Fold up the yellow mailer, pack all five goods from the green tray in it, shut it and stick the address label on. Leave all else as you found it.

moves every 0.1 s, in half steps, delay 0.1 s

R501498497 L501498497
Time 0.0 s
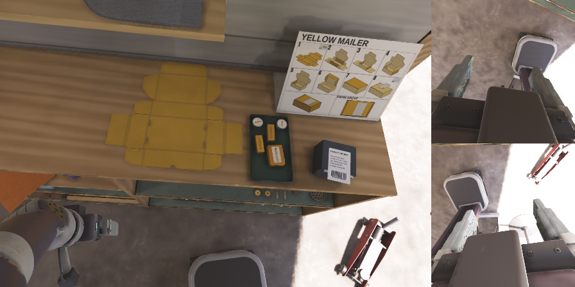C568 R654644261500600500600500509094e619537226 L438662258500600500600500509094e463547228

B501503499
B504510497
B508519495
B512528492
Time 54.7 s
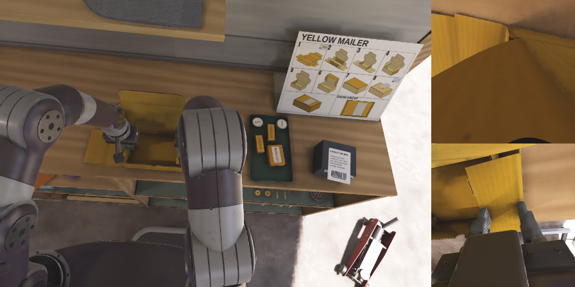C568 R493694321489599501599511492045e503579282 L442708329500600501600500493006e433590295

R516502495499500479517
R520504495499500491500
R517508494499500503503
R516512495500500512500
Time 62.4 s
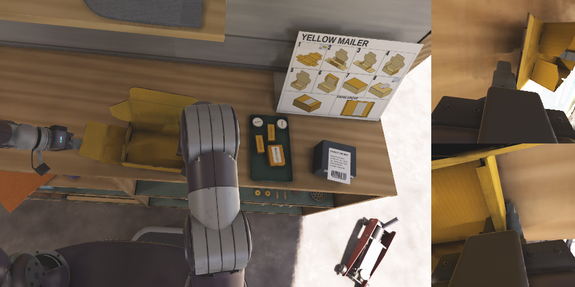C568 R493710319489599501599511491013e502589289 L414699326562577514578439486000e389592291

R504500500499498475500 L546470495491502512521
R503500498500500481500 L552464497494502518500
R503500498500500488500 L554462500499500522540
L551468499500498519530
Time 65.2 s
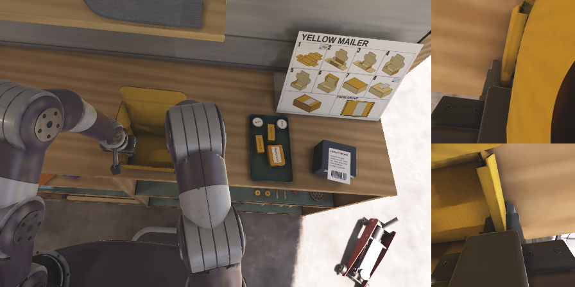C568 R493710319500600500600500491013e498589290 L440708324497600509600504491014e434586295

L496516500
L495516499499498503505
L495516499
hold
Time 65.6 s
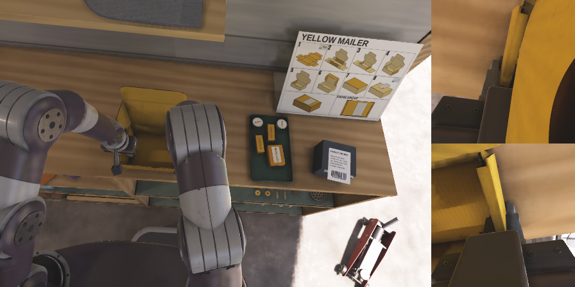C568 R493710319500600500600500491013e498590290 L440709324497599509600504491015e434587295

hold
hold
hold
R502492496500500500514 L495498499499500503514
R504482495500500500513 L496482500499502498512
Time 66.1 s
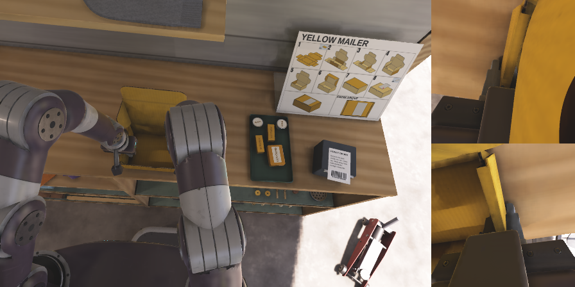C568 R493710319500600500600500491013e498590290 L440710324498600509600503491014e434587295

R503456498 L499452503501502497500
R502432499 L499424503502500496500
R501420497 L499414498501500497500
R499422498 L499420498
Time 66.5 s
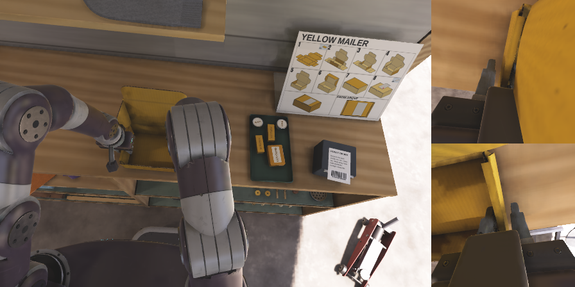C568 R493699319500600500600500491026e499580283 L440698325501600510600500491026e430577288

R499452498 L499452498
R500484500499502498474 L500484500500500500474
R500502500 L501502502
R499504498500500500500 L500504500
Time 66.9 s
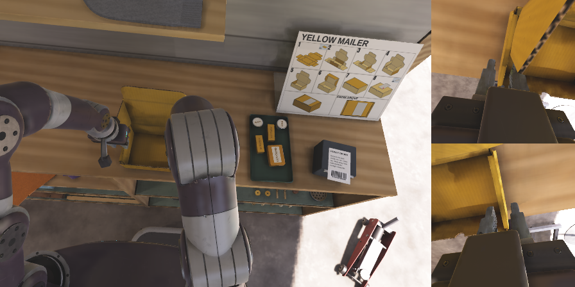C568 R493691319500600500599500490005e499576280 L440690325501600510600500490026e429573285

R499502498 L499502498
hold
hold
hold
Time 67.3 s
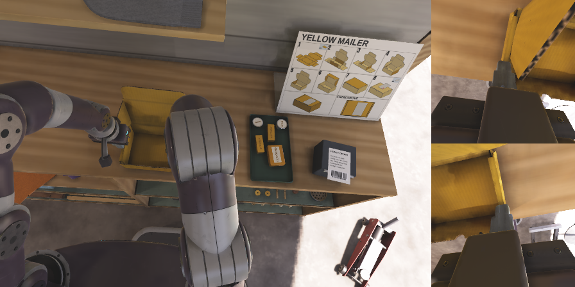C568 R493691319500600500600500490000e499576280 L440691325501600510600500490000e429573285

hold
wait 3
L498498497
hold
hold
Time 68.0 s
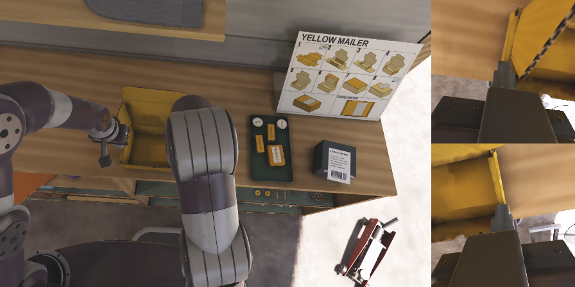C568 R493691319500600500600500490000e499576280 L439691325501600510600500490000e429573285

hold
R501504497 L502504499503500501500
R502510499500502500500 L504510500504502500500
R502514499 L504514500504502500500
R501514497 L502516499
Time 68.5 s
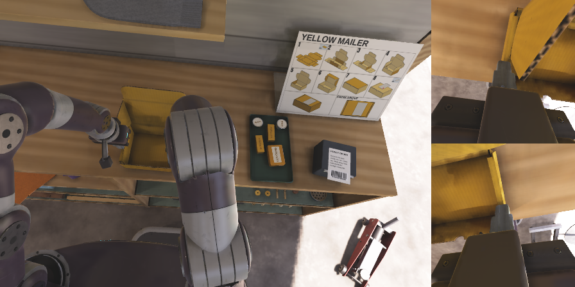C568 R493693319500600500599500489000e499578281 L440692325501599512599500490000e430575286

R501516497 L499518498
R502522496 L499520498
R502522496 L499522498
R502522496
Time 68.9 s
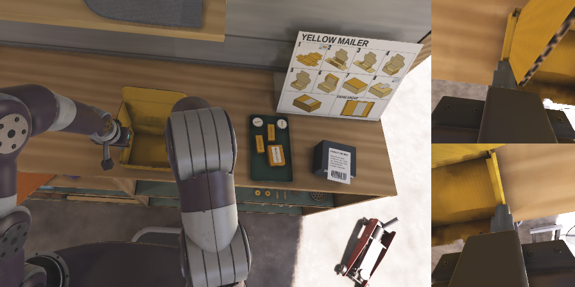C568 R493694319500600501599500489000e499578282 L440693325501599513599500489000e430575287

hold
hold
R502502496 L499502498
R509482495499502498500 L493482497
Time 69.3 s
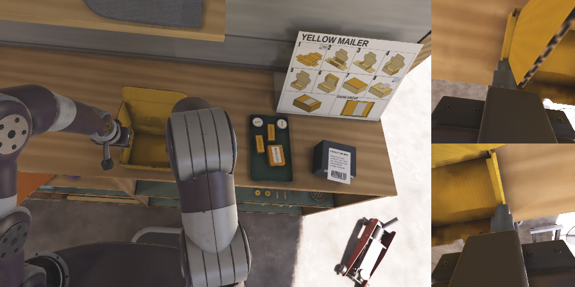C568 R493694319500600501599500489000e500578282 L440693325501599513599500489000e430575287

R539464495501516497500 L464464491500500500500
R572456496503532498514 L431456479500500500500
R595472499505542497507 L407466474
R605492507506550494513 L395480482498500501500
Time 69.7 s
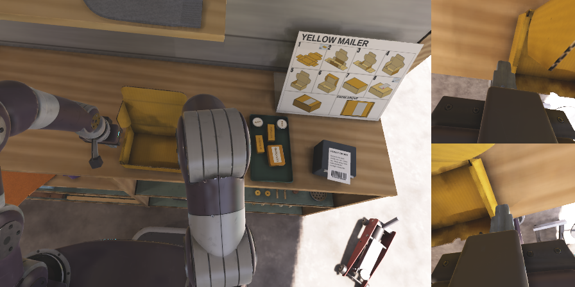C568 R502688319501600501597500477002e504574278 L432688324502599512599500489000e425570282

R601506516505554492500 L392486488
R592510521505554492526 L400488490497498502500
R584514519505556492500 L438490491
R577514519505556492518 L477494493
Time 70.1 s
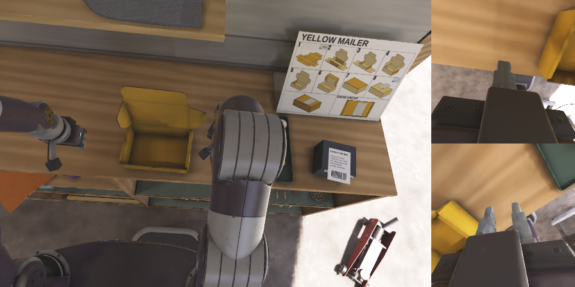C568 R523688321505600503581498442031e515575279 L410684321502599511599499490000e411567279

R572516519506556491500
R569516521508556493518
R567516525508556493500
R565518526505556492518
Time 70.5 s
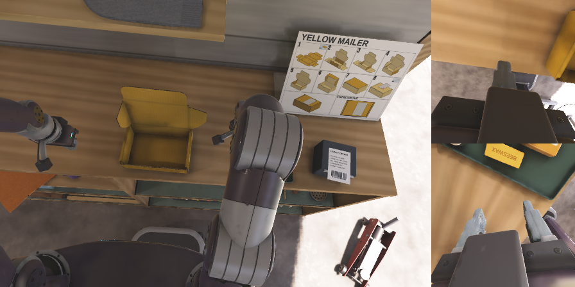C568 R539692326511599503549497413068e523580282 L407683321501599510599500490000e410567278

R564518524505556492500
R560514522508552493500 L501500497
R538508512506532494500
R513502502503512498500
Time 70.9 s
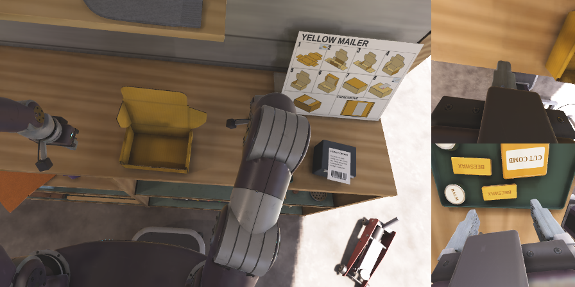C568 R553696331516599501510499400086e529587286 L407684321501599510600500490000e410567278

R502498499502502499500
R499498498
hold
hold
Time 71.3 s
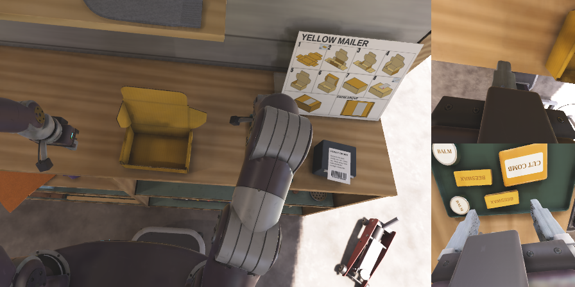C568 R555696331518598501505500400086e530588287 L407684321501599510600500490000e410567278

hold
hold
R496498498
hold
hold
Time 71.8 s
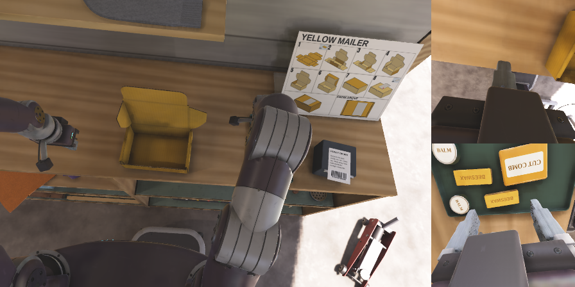C568 R555697331518598501505500400086e530588287 L407684321501599510600500490000e410567278

hold
R509526499
R517554501
R515554502
